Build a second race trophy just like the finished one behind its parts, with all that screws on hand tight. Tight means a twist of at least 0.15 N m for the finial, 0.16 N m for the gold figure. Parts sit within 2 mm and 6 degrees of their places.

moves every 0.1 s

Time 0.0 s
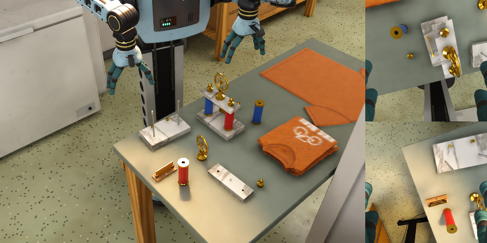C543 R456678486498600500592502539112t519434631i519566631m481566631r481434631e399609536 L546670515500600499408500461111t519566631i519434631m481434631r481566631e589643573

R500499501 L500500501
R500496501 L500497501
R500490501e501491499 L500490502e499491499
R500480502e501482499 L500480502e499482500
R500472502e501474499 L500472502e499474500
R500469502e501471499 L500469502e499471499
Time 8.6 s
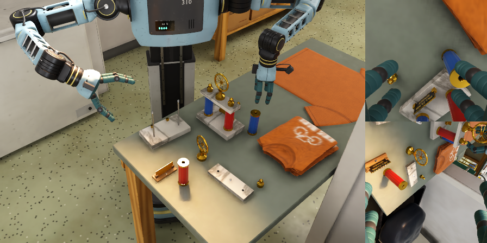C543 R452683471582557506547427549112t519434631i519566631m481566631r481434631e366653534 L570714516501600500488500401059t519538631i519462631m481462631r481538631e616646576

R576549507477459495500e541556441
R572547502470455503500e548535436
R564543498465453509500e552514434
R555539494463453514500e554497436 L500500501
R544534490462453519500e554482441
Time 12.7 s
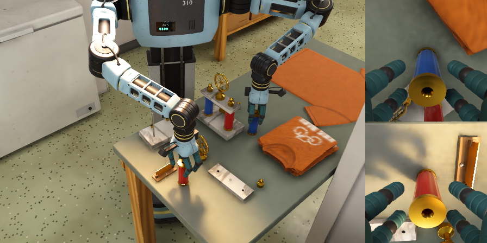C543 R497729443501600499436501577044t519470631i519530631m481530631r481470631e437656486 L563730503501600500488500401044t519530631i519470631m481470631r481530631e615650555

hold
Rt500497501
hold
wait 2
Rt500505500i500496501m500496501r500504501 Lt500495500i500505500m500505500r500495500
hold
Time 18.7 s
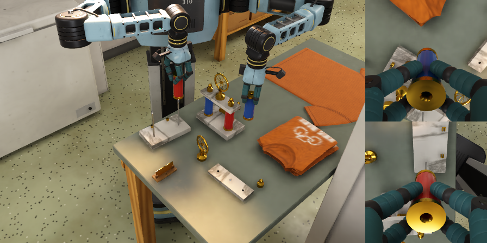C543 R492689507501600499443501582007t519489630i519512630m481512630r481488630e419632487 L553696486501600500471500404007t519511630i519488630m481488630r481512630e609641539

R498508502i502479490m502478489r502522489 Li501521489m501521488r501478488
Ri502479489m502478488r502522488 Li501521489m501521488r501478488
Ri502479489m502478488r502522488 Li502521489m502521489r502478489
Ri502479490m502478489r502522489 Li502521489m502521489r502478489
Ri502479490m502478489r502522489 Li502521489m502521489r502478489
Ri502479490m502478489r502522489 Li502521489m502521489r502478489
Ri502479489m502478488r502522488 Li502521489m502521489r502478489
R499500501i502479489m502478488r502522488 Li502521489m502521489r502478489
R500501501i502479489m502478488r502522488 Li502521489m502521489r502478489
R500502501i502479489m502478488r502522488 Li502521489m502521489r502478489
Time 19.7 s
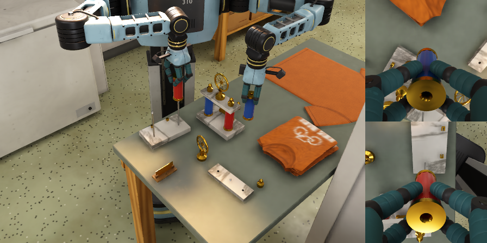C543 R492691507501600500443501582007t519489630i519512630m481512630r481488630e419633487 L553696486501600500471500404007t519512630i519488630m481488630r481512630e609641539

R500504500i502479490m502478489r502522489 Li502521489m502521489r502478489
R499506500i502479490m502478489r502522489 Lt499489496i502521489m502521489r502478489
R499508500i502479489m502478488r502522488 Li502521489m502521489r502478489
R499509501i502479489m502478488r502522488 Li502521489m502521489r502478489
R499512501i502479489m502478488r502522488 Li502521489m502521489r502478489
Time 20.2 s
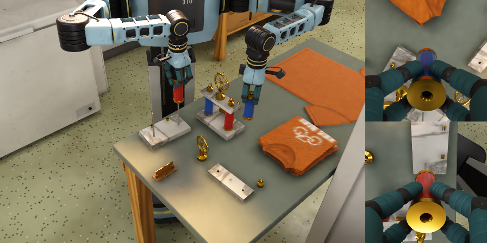C543 R492694507501600500443501582007t519489630i519512630m481512630r481488630e419634487 L553696486501600500471500404007t519512630i519488630m481488630r481512630e609641539

R499515501i502479489m502478488r502522488 Li502521489m502521489r502478489
R499520502i502479490m502478489r502522489 Li502521489m502521489r502478489
R499524502i502479490m502478489r502522489 Li502521489m502521489r502478489
R499529502i502479489m502478488r502522488 Li502521489m502521489r502478489
R499530501i502479489m502478488r502522488 Li502521489m502521489r502478489
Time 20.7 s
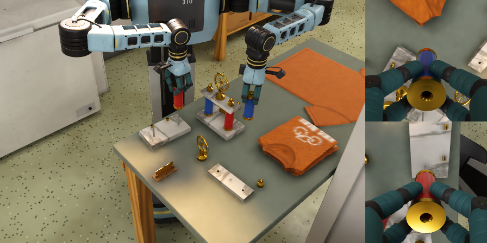C543 R492702507501600500443501582007t519489630i519512630m481512630r481488630e420638486 L553696486501600500471500404007t519512630i519488630m481488630r481512630e609641539

R499530501i502479489m502478488r502522488 Li502521489m502521489r502478489
R498527501i502479489m502478488r502522488 Li502521489m502521489r502478489
R499522501i502479489m502478488r502522488 Li502521489m502521489r502478489
R499516501i502479489m502478488r502522488 Li502521489m502521489r502478489
R499510501i502479489m502478488r502522488 Li502521489m502521489r502478489
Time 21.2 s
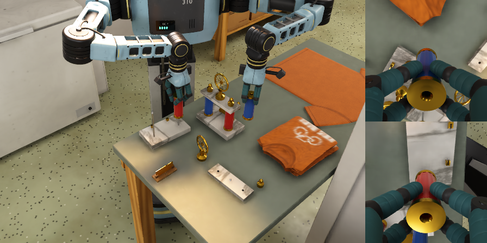C543 R492712507501600500443501582007t519489630i519512630m481512630r481488630e421644486 L553696486501600500471500404007t519512630i519488630m481488630r481512630e609641539

Ri502479489m502478488r502522488 Li502521489m502521489r502478489
Ri502479489m502478488r502522488 Li502521489m502521489r502478488
Ri502479489m502478488r502522488 Li502521489m502521489r502478488
Ri502479489m502478488r502522488 Li502521489m502521489r502478489
Ri502479489m502478488r502522488 Li502521489m502521489r502478489
R499501501i502479489m502478488r502522488 Li502521489m502521489r502478488
R499503501i502479489m502478488r502522488 Li502521489m502521489r502478488
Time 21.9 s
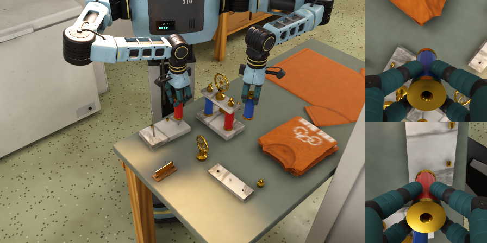C543 R492714507501600500443501582007t519489630i519512630m481512630r481488630e421644486 L553696486501600500471500404007t519512630i519488630m481488630r481512630e609641539

R499506501i502479489m502478488r502522488 Li502521489m502521489r502478488
R499507501i502479489m502478488r502522488 Li502521489m502521489r502478488
R499509501i502479489m502478488r502522488 Li502521489m502521489r502478488
R499511501i502479489m502478488r502522488 Lt498488495i502521489m502521490r502478489
R499512501i502479489m502478488r502522488 Li502521489m502521490r502478489
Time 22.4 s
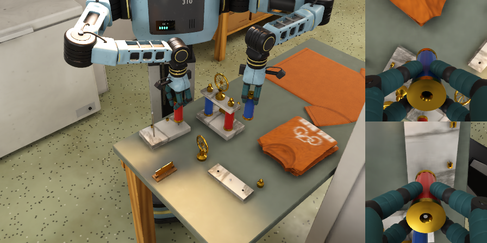C543 R492718507501600500443501582007t519489630i519512630m481512630r481488630e421646486 L553696486501600500471500404007t519512630i519488630m481488630r481512630e609641539

R499513500t498512495i503479489m502478488r502522488 Li502521489m502521489r502478488
R499513500i503479489m503478488r503522488 Li502521489m502521489r502478489
R499512501i503479489m503478488r503522488 Li502521489m502521489r502478489
R499510501i503479489m503478488r503522488 Li503521489m503521489r502478489
R500507501i503479489m503478488r503522488 Li503521489m503521489r503478489
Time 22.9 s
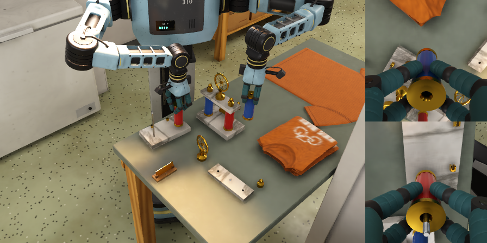C543 R492723507501600500443501582007t519489630i519512630m481512630r481488630e422649486 L553696486501600500471500404007t519512630i519488630m481488630r481512630e609641539

R499505501i503479489m503478488r503522488 Li503521489m503521489r503478489
R499504501i503479489m503478488r503522488 Li503521489m503521489r503478489
Ri503479489m503478488r503522488 Li503521489m503521489r503478489
Ri503479489m503478488r503522488 Li503521489m503521489r503478489
Ri503479489m503478488r503522488 Li503521489m503521489r503478489
Ri503479489m503478488r503522488 Li503521489m503521489r503478489
Ri503479489m503478488r503522488 Li503521489m503521489r503478489
Ri503479489m503478488r503522488 Li503521489m503521489r503478489
Rt499509497i502484493m502483492r502517492 Li503521489m503521489r503478489
Rt500503499i501495498m501494498r501506498 Li503521489m503521489r503478489
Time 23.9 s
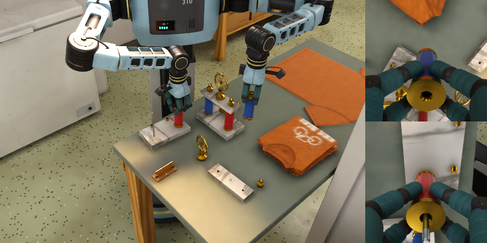C543 R492724507501600500443501582007t519489630i519512630m481512630r481488630e422649486 L553696486501600500471500404007t519512630i519488630m481488630r481512630e609641539

Rt500499500i500501500m500501500r500499500 Li503521489m503521489r503478489
Rt500497500i500503500m500503500r500497500 Li503521489m503521489r503478489
Rt499495500i500505500m500505500r500495500 Li503521489m503521489r503478489
Rt499482500i500517500m500517500r500483500 Li503521489m503521489r503478489
Rt499480500i500519500m500520500r500481500 Li503521489m503521489r503478489
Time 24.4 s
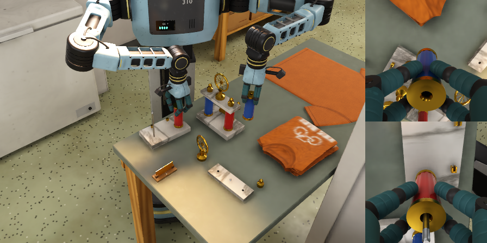C543 R492724507501600500443501582022t519481631i519519631m481519631r481481631e422649486 L553696486501600500471500404007t519512630i519488630m481488630r481512630e609641539

Rt500486500i500514500m500514500r500487500 Li503521489m503521489r503478489
Rt500497500i500505500m500505500r500496500 Lt498489495i503521489m503521489r503478489
Ri500499500m500499500 Li503521489m503521489r503478489
Li503521489m503521489r503478489
Li503521489m503521489r503478488
Li503521489m503521489r503478488
Li503521489m503521489r503478489
Li503521489m503521489r503478489
Li503521489m503521489r503478489
Li503521489m503521489r503478489
Li503521489m503521489r503478489
Li503521489m503521489r503478489
R499495501 Li503521488m503521489r503478488
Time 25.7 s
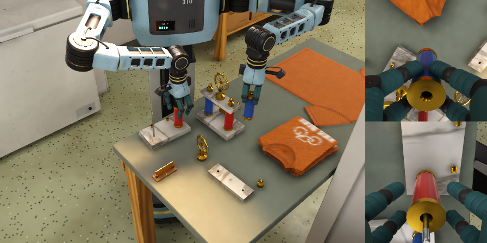C543 R492724507501600500443501582044t519469631i519530631m481530631r481470631e422649486 L553696486501600500471500404007t519512630i519488630m481488630r481512630e609641539

R499485502 Li503521488m503521489r503478488
R499471501e498483499 Li503521489m503521489r503478488
R500456501 Li503521489m503521489r503478488e499498499
R499448495t500502500i500497500m500496500r500503500 Li503521489m503521489r503478488
R497446486t500506499i500490498m500490498r500510498 Li503521489m503521489r503478488
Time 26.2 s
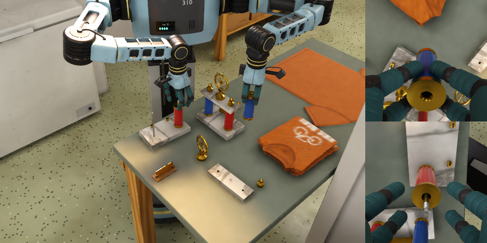C543 R492712507502600499443502582043t519470631i519529631m481530631r481470631e420643486 L553696486501600500471500404007t519512630i519489630m481488630r481512630e609640539

R493457472500499501500t500502500i500497500m500497500r500504500 Li503521489m503521489r503478488
R490474457500498500500t500508499i500489498m500489498r500511498 Li503521489m503521489r503478488
R487489447500497500500t500500501i500502501m500502501r500498501 Li503521489m503521489r503478488
R486498441i500503501 Li503521489m503521489r503478488
R486502440499497500500t500498501i500504501m500504501r500496501 Li503521489m503521489r503478488
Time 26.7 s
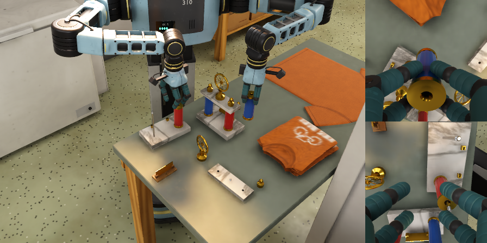C543 R489701491502600500441501581033t519475631i519524631m481524631r481476631e413639487 L553696486501600500471500404007t519512630i519489630m481488630r481512630e609640540

R486506440 Li503521489m503521489r503478488
R487513441498498500500t500503499i500496499m500496499r500504499 Li503521489m503521489r503478488
R487522443499498500500t500508498i500488497m500488497r500512497 Li503521489m503521489r503478488
R488531447498498500500t500502500i500497500m500497500r500503500 Li503521489m503521489r503478488
R490538451498498500500t500507499i500491498m500490498r500509498 Li503521489m503521489r503478488
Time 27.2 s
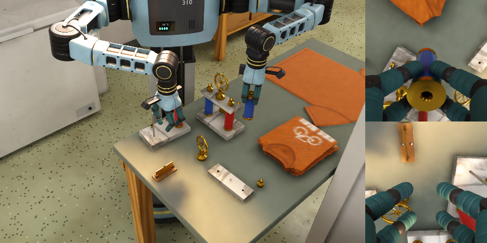C543 R484707467502600500438501579023t519479630i519518629m481518629r481482629e412643488 L553696486501600500471500404007t519512630i519489630m481488630r481512630e609640540

R492544458498498500500t500500501i500500501m500500501r500500501 Li503521489m503521489r503478488
R493549464t500505498i500492498m500492498r500508498 Li503521489m503521489r503478488
R493552473t500498501i500505502m500505502r500495502 Li503521489m503521489r503478488
R494552483498499500500 Li503521489m503521489r503478488
R496546493 Li503521489m503521489r503478488
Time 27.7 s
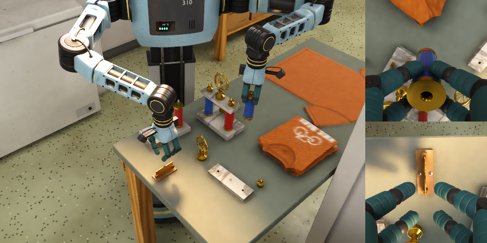C543 R482726453501600500437501578021t519480631i519518630m481518630r481482630e416652487 L553696486501600500471500404007t519512630i519489630m481488630r481512630e609640540

R498537499e508515500 Li503521489m503521489r503478488
R499525501t500499500 Li503521489m503521489r503478488
R499514502m500501500 Li503521489m503521489r503478488
Li503521489m503521489r503478488
Li503521489m503521489r503478488
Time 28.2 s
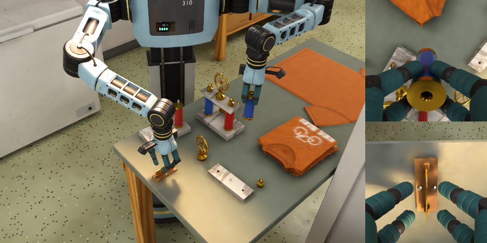C543 R481737452501600498436502577026t519479631i519521631m481521631r481479631e418656487 L553696486501600500471500404007t519512630i519489630m481488630r481512630e609640540

Li503521489m503521489r503478488
Li503521489m503521489r503478488
R499500501t500501500i500499500m500499500r500501500 Li503521489m503521489r503478488
R499503501t500504499i500493498m500493498r500507498 Li503521489m503521489r503478488
R499507501t500504500i500495500m500495500r500505500 Li503521489m503521489r503478488
R499510501t500502500i500496499m500496499r500504499 Li503521489m503521489r503478488
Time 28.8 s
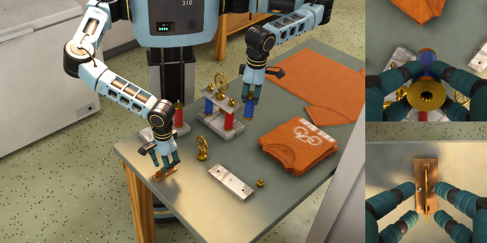C543 R481738452501600498436502577018t519482631i519516631m481516631r481483631e418656487 L553696486501600500471500404007t519512630i519489630m481488630r481512630e609640540

R499511500t500506498i500491497m500490497r500509497 Li503521489m503521489r503478488
R499510501t500501500i500499500m500499500r500501500 Li503521489m503521489r503478488
R499507501t500505499i500492498m500492498r500508498 Li503521489m503521489r503478488
R499504501t500501501i500502502m500502502r500498502 Li503521489m503521489r503478488
Rt500503499i500496499m500495499r500504499 Li503521489m503521489r503478488
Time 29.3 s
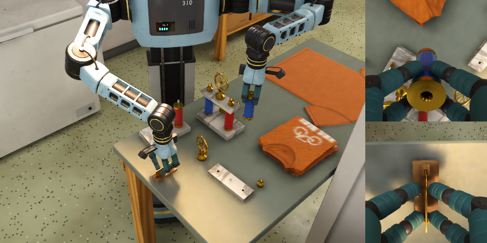C543 R481741452501600498436502577008t519486630i519511630m481511630r481489630e419658487 L553696486501600500471500404007t519512630i519489630m481488630r481512630e609640540

Rt500498501i500503502m500503502r500497502 Li503521489m503521489r503478488
Rt500499501i500503501m500503501 Li503521489m503521489r503478488
Li503520489m503521489r503478488
Li503520489m503521488r503478488
Rt500505500i500496500m500496500r500505500 Li503521489m503521488r503478488
